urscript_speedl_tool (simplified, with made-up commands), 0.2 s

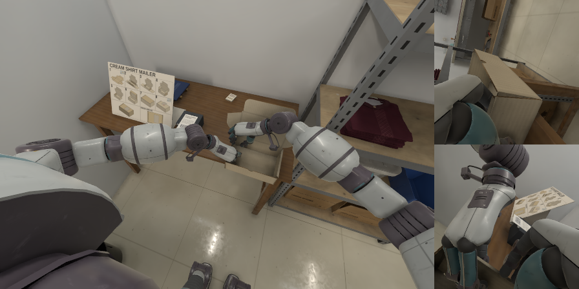R 103 661 501, -15 98 15, -91 -20 35, 22, tips 22 37 153, 29 79 154, 5 80 154. L 64 717 478, 26 78 56, -88 -5 47, 3, tips 23 -50 151, 30 -74 154, 6 -72 153. Base. Camera 757, 0 80 59, 100 0 0

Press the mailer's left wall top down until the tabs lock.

right: speedl(in_tool([0.001, -0.007, 0.047, 0.00, 0.00, 0.00]), a=5)
right: rq_move(206)
right: set_thumb([0.000, 0.000, 0.000])
right: set_index([0.000, 0.000, 0.000])
right: set_middle([0.000, 0.000, 0.000])
left: speedl(in_tool([0.000, 0.000, 0.000, 0.00, 0.00, 0.00]), a=5)
left: rq_move(255)
left: set_thumb([0.000, 0.000, 0.000])
left: set_index([0.000, 0.000, 0.000])
left: set_middle([0.000, 0.000, 0.000])
set_base([0.000, 0.000, 0.00])
